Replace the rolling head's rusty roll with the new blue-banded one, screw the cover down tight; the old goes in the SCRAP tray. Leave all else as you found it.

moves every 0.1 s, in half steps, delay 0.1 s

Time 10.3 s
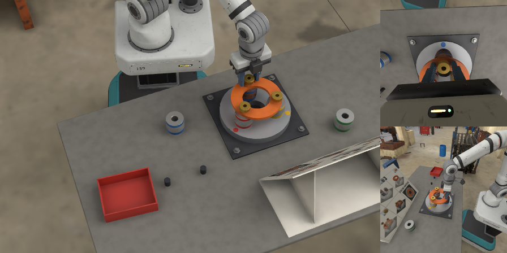C556 R535869538500600500597500522039e476773599

R500500500501612498500
R500498500500612500500
R500498500500612500500
R500500500500612500500
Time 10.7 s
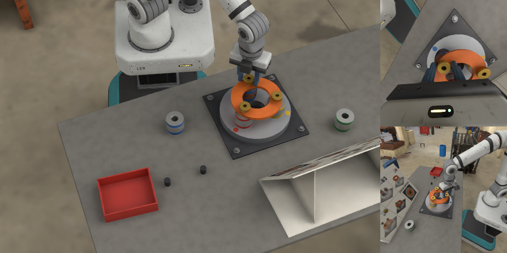C556 R535869538500600500576500434039e476773599

R500500500501612498500
R500500500500612500500
R500500500500588500500
R500500500500544500500
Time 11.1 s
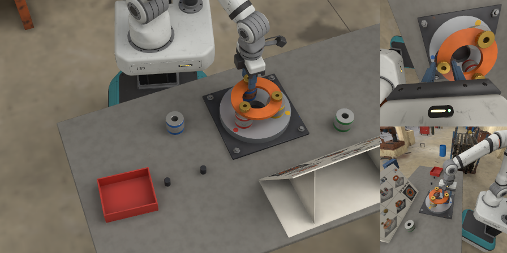C556 R535869538500600500509500400039e477773599

hold
hold
hold
R500498500498500499461
hold
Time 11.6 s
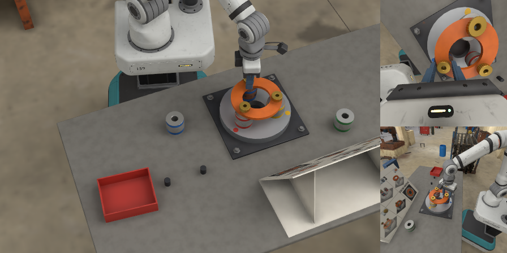C556 R535869538500600500503500400039e476773599

hold
hold
hold
hold
R499500502502474501500
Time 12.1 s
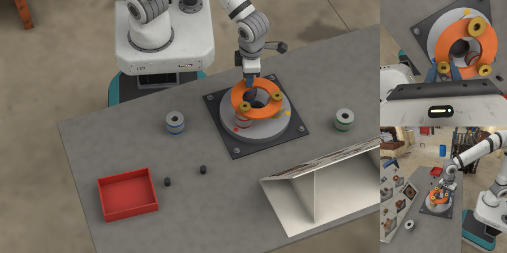C556 R535869538500600500503500400029e476773599

R499500502502430501500
R499500502500398500500
R499500502500390500500
R499500502499388502500
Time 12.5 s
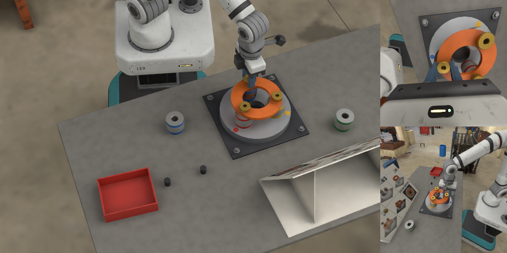C556 R535869538500600500555500416029e476773599

R499500502499388502500
R499500502499388502500
R499500502499388502500
R499500502499386502500
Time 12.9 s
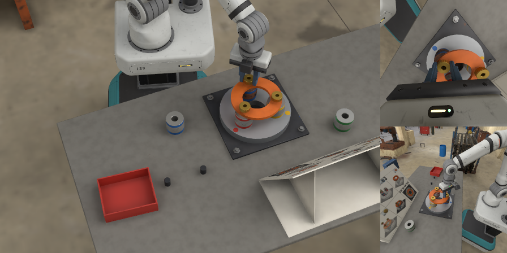C556 R535869538500600500599500484029e476773599

R499500502499386502500
R499500502499388502500
R499500502499388502500
R499500502499388502500
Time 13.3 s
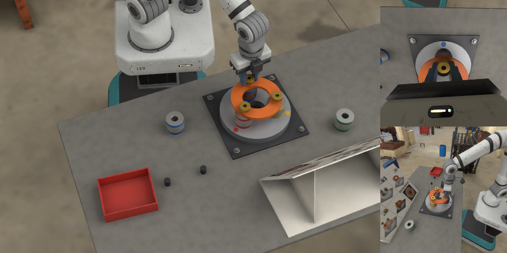C556 R535869538501600500578499563029e476773599

R499500502499388502500
R499500502499388502500
R499500502497386501500
R499500502497386501500
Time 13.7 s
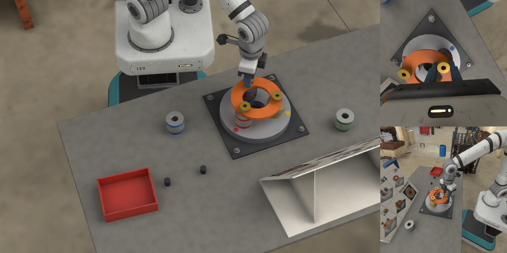C556 R535869538501600501505499600029e476773599

R499500502497388501500
R499500502497388501500
R500500500497388501500
R500500500497388501500
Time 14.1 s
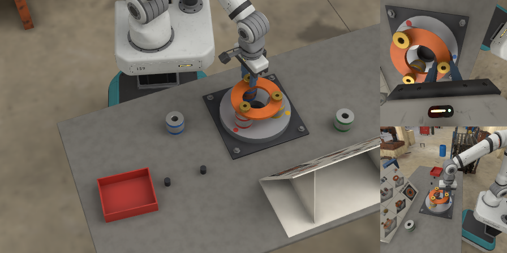C556 R535869538500600501429500571029e476773599

R500500500498386499500
R500500500500386500500
R500500500500388500500
R500500500498414499500
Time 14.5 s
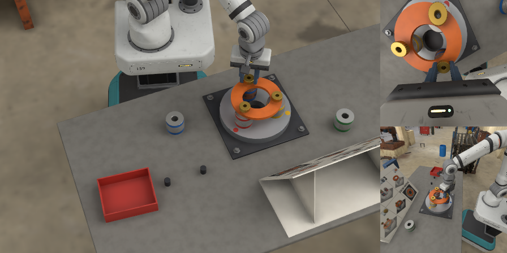C556 R535869538500600501401500484029e476773599

R500500500498458499500
R500500500500488500500
hold
hold
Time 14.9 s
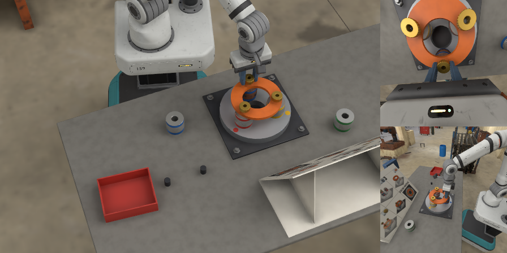C556 R535869538500600500406500466029e476773599

R500500500500500500515
R500500500500500500510
hold
hold
